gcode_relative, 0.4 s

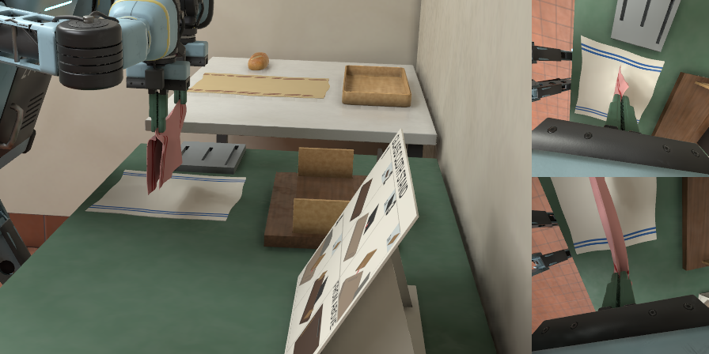R 372 -121 191, -1 1 -100, 100 0 -1, 2. L 371 116 196, 0 0 -100, 100 0 0, 3. Base. Camera 702 -1724 579, -7 96 -29, 100 9 3

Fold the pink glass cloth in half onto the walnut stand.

T1 G91 G1 X0.0 Y0.0 Z0.0 A0.0 B0.0 C0.0 S4.5
T2 G91 G1 X0.0 Y0.0 Z0.0 A0.0 B0.0 C0.0 S5.4
M100 (base) 0.7 9.6 0.0
